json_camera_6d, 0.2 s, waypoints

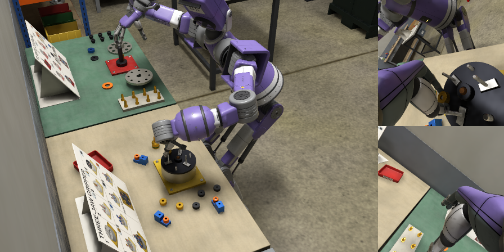R -247 -367 1834, 2 77 64, -90 29 -32, 96, tips 15 -12 123, 21 106 124, 4 106 125, -13 107 122. L -81 97 1644, -21 70 68, -32 61 -72, 12, tips 14 -27 124, 15 -65 126, 7 -44 74, -10 -40 65. Base. Camera 1211, -2 -77 -64
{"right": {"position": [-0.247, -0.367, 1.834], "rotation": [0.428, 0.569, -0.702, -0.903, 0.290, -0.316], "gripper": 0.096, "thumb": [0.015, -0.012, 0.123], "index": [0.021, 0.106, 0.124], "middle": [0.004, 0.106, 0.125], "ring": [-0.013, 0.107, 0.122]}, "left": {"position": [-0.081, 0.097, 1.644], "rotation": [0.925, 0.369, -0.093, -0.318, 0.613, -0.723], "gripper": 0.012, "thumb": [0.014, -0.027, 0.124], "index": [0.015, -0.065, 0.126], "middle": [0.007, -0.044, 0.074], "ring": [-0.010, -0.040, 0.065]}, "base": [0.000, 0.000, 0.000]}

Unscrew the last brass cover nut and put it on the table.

{"right": {"position": [-0.246, -0.368, 1.834], "rotation": [0.429, 0.568, -0.702, -0.903, 0.289, -0.318], "gripper": 0.096, "thumb": [0.015, -0.012, 0.123], "index": [0.021, 0.106, 0.124], "middle": [0.004, 0.106, 0.125], "ring": [-0.013, 0.107, 0.122]}, "left": {"position": [-0.080, 0.097, 1.643], "rotation": [0.972, 0.124, 0.202, 0.078, 0.637, -0.767], "gripper": 0.000, "thumb": [0.017, -0.048, 0.117], "index": [0.018, -0.043, 0.118], "middle": [0.007, -0.044, 0.072], "ring": [-0.010, -0.040, 0.063]}, "base": [0.000, 0.000, 0.000]}
